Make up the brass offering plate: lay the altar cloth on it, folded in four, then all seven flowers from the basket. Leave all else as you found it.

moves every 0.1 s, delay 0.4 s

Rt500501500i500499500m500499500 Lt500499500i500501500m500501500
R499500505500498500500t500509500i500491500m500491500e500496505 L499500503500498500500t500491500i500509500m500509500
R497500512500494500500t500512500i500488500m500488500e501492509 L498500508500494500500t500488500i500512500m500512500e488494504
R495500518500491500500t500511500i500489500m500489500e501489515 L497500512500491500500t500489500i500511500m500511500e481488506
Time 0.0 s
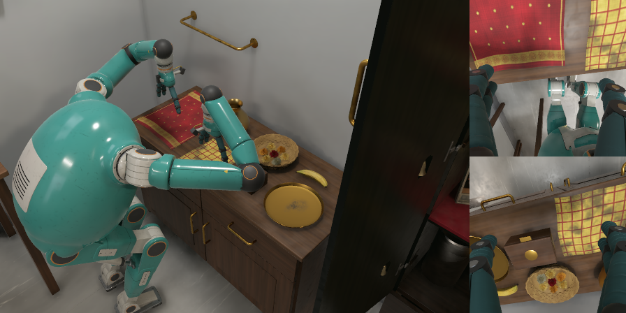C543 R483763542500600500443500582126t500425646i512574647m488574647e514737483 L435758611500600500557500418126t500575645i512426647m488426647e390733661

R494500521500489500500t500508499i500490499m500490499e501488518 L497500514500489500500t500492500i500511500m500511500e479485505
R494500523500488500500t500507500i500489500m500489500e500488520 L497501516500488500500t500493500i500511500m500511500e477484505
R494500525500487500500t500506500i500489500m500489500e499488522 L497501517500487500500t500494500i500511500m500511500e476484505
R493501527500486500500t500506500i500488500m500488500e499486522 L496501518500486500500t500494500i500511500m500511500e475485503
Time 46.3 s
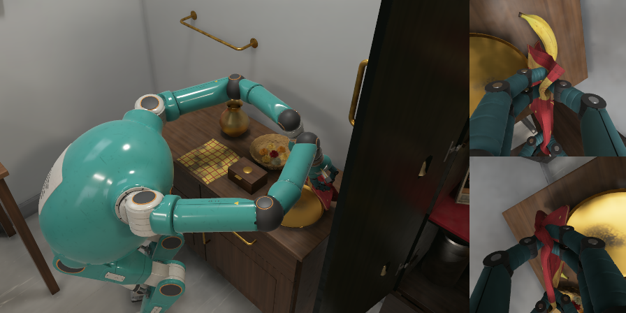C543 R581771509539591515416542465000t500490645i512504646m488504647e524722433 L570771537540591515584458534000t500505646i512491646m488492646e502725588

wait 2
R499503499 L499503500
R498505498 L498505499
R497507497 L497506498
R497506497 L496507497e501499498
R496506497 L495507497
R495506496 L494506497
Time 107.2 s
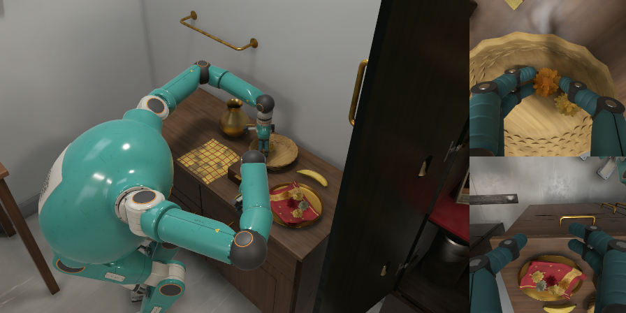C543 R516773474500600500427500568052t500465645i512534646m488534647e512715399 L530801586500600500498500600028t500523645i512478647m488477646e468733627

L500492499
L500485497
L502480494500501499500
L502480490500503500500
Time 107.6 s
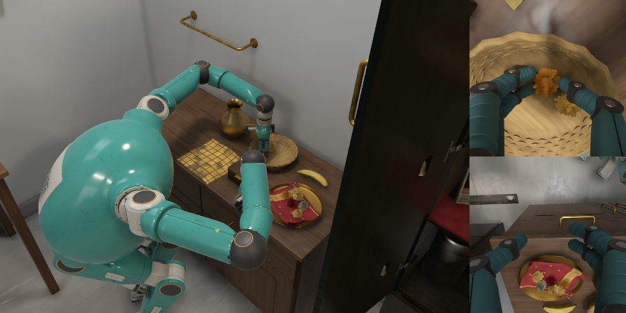C543 R516773474500600500427500568052t500465645i512534646m488534647e512715399 L530801586500600500498500600027t500522645i512478647m488477646e468733627

L503479484500509500500t500496499i500503499
L504480479500514500500
L505481474500517500500
L506483469500517500500e522496484
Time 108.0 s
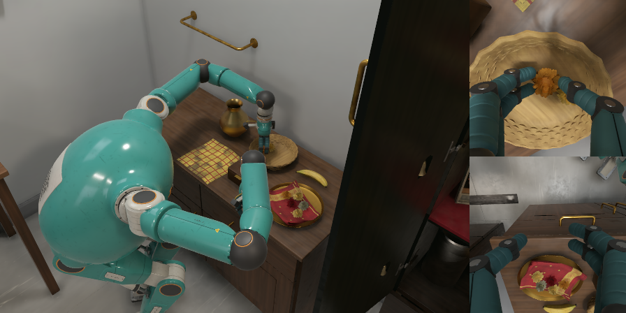C543 R516773474500600500427500568052t500465645i512534646m488534647e512715399 L530795585500600500499500600027t500522645i512478647m488477646e468732627

L507485463500517500500
L507486458500517500500
L508489453500517500500
L509493451500516500500
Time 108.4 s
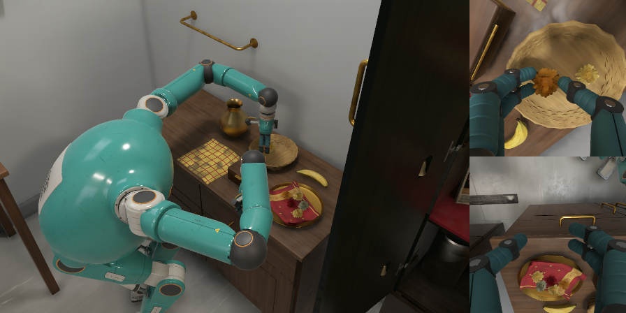C543 R516773474500600500427500568052t500465645i512534646m488534647e512715399 L532786575500600500520500598027t500522645i512478646m488477646e473730623

L510497449500516500500
L510499448500517500500
L510502449500517500500
L509505451499517500500
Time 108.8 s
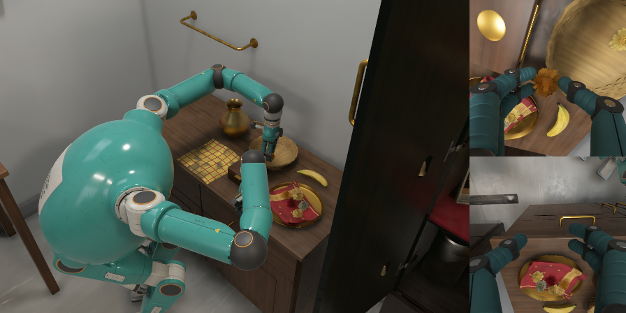C543 R516773474500600500427500568052t500465645i512534646m488534647e512716399 L536781556500600500544500590027t500522645i512478646m488477646e485730614

L508508453499517500500e518502462
L508511455500516499500
L507513460500516499500
L506516466499517499500
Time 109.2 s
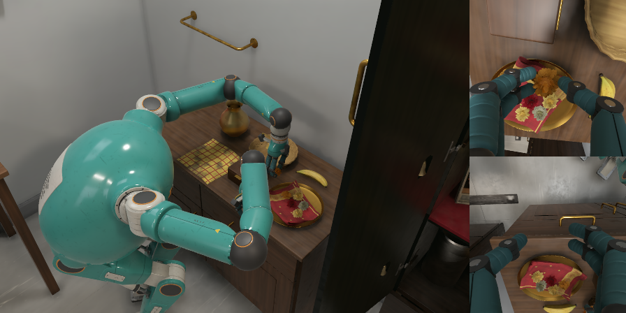C543 R516773474500600500427500568052t500465645i512534646m488534647e512716399 L541781534499600500565500576027t500522645i512478646m488477646e498732597

L506517473499517499500
L505518478500516500500
L503518483500511500500
L503519488500505499500
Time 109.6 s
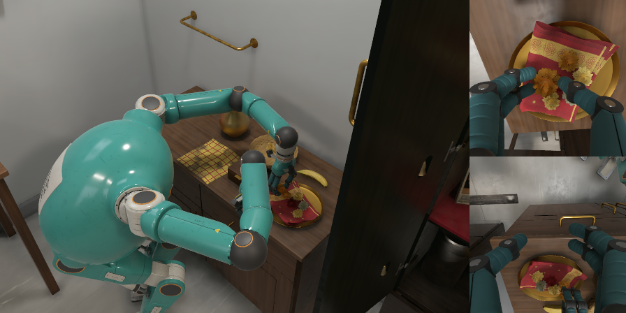C543 R516773474500600500427500568052t500465645i512534646m488534647e512715399 L544785517499600500580500560027t500522645i512478646m488477646e505734581

L502518493
L500516496
L500509498500500500500
hold
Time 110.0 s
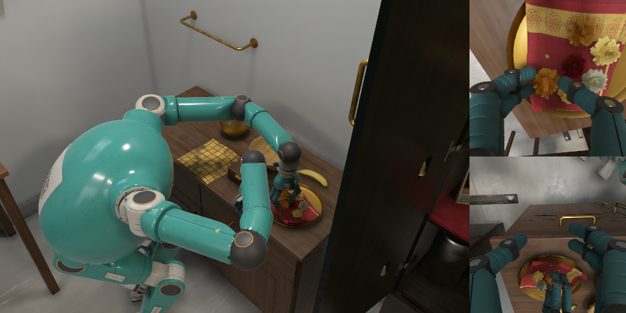C543 R516773474500600500427500568052t500465645i512534646m488534647e512715399 L546794507500600500592500540027t500522645i512478646m488477646e508737571

hold
hold
hold
Lt500501500i500499500m500499500
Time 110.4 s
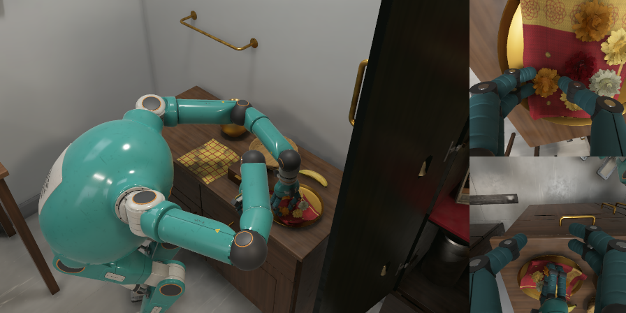C543 R516773474500600500427500568052t500465645i512534646m488534647e512715399 L547799505500600500592500539027t500522645i512478646m488477646e508741569

Lt500506500i500495500m500496500
Lt500508500i500494500m500495500
Lt500507500m500495500
Lm500497500
Lt500501500
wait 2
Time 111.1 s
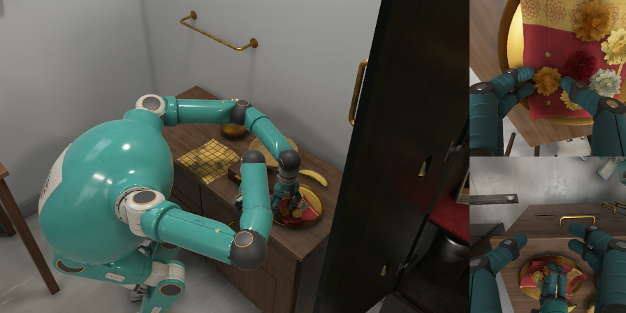C543 R516773474500600500427500568052t500465645i512534646m488534647e512715399 L547799505500600500592500539035t500526645i512474646m488474646e508741569

hold
L500494501
L500488503
L500484506
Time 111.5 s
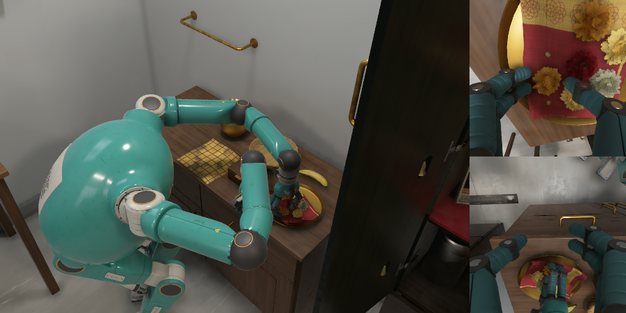C543 R516773474500600500427500568052t500465645i512534646m488534647e512715399 L547799505500600500592500539041t500530646i512472646m488472647e508741569

L499483509
L499483514500501500500
L499483518
L499484524
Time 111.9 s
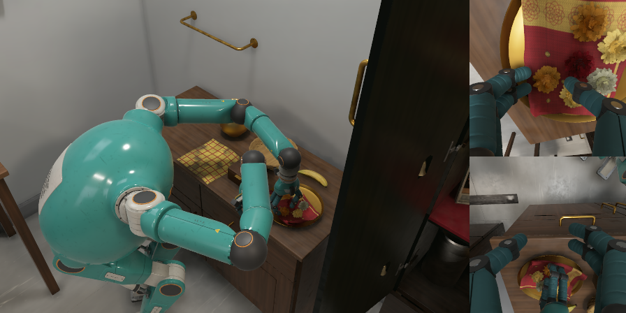C543 R516773474500600500427500568052t500465645i512534646m488534647e512715399 L547797506500600500592500539041t500530646i512472646m488471647e508739570

L499485529500501500500
L498486535
L496487540500501501500
L496490545500501501500
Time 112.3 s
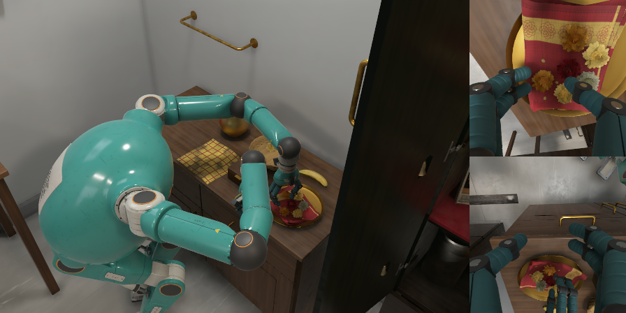C543 R516773474500600500427500568052t500465645i512534646m488534647e512716399 L546789511500600500592500539041t500530646i512472646m488471647e507736575

L496492548
L495494550500501500500
L495496551
L495498552500501501500
